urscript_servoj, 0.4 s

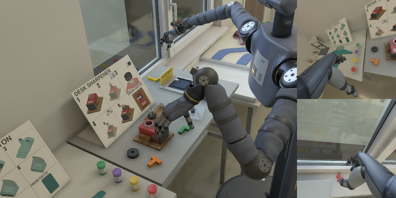R joints 58 96 -86 64 115 -19 26, 429 -785 965, 43 18 -89, 49 -87 6, 29, tips 15 16 124, 15 78 125, 6 43 74, -10 41 65, -22 39 59. L joints 52 40 -18 120 47 -115 36, 513 261 1130, 0 0 -100, -100 0 0, 96, tips 15 12 123, 21 -106 124, 4 -106 125, -13 -107 122, -28 -104 102. Torso joints 730. Base. Camera 615 1111 1832, -2 -83 -55, -99 8 -8
servoj([1.0118, 1.6774, -1.4935, 1.1209, 2.0157, -0.3375, 0.4551]) # right
rq_move(177) # right
set_thumb([0.015, 0.016, 0.124]) # right
set_index([0.015, 0.078, 0.125]) # right
set_middle([0.006, 0.043, 0.074]) # right
set_ring([-0.010, 0.041, 0.065]) # right
set_little([-0.022, 0.039, 0.059]) # right
servoj([0.9074, 0.6962, -0.3218, 2.0932, 0.8260, -1.9985, 0.6238]) # left
rq_move(0) # left
set_thumb([0.015, 0.012, 0.123]) # left
set_index([0.021, -0.106, 0.124]) # left
set_middle([0.004, -0.106, 0.125]) # left
set_ring([-0.013, -0.107, 0.122]) # left
set_little([-0.028, -0.104, 0.102]) # left
set_torso([0.730])
set_base([0.000, 0.000, 0.0000])

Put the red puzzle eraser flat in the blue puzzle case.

servoj([1.0569, 1.5459, -1.5676, 0.8823, 2.5560, -0.3363, 0.1529]) # right
rq_move(178) # right
set_index([0.016, 0.078, 0.125]) # right
set_ring([-0.010, 0.040, 0.065]) # right
set_little([-0.021, 0.040, 0.058]) # right
